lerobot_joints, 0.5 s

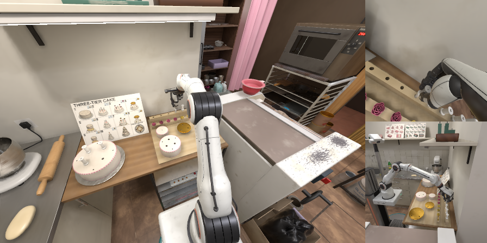R joints 12 37 70 1 43 -31, 829 -112 1032, 0 0 -100, 100 0 0, 5, tips 21 51 177, 34 76 179, 9 78 178, -14 57 86, -30 57 78. Torso joints 525. Base. Camera 22 126 1599, 70 -26 -66, -35 -94 0
{"j1.pos": 12.0, "j2.pos": 36.7, "j3.pos": 70.1, "j4.pos": 1.2, "j5.pos": 43.2, "j6.pos": -30.9, "grip.pos": 4, "thumb_x.pos": 21.1, "thumb_y.pos": 50.5, "thumb_z.pos": 176.8, "index_x.pos": 34.3, "index_y.pos": 75.7, "index_z.pos": 178.7, "middle_x.pos": 9.4, "middle_y.pos": 78.5, "middle_z.pos": 178.0, "ring_x.pos": -13.9, "ring_y.pos": 57.4, "ring_z.pos": 86.3, "little_x.pos": -29.7, "little_y.pos": 57.0, "little_z.pos": 78.0, "t1.pos": 524.6, "forward.pos": 0.0, "left.pos": 0.0, "turn_left.pos": 0.0}

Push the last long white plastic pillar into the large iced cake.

{"j1.pos": 10.5, "j2.pos": 31.5, "j3.pos": 66.7, "j4.pos": -3.9, "j5.pos": 53.5, "j6.pos": -30.7, "grip.pos": 0, "thumb_x.pos": 22.2, "thumb_y.pos": 58.5, "thumb_z.pos": 174.8, "index_x.pos": 32.3, "index_y.pos": 70.8, "index_z.pos": 176.7, "middle_x.pos": 8.9, "middle_y.pos": 74.5, "middle_z.pos": 176.1, "ring_x.pos": -14.3, "ring_y.pos": 58.9, "ring_z.pos": 81.0, "little_x.pos": -30.3, "little_y.pos": 58.9, "little_z.pos": 72.9, "t1.pos": 524.6, "forward.pos": 0.0, "left.pos": -0.1, "turn_left.pos": 0.0}
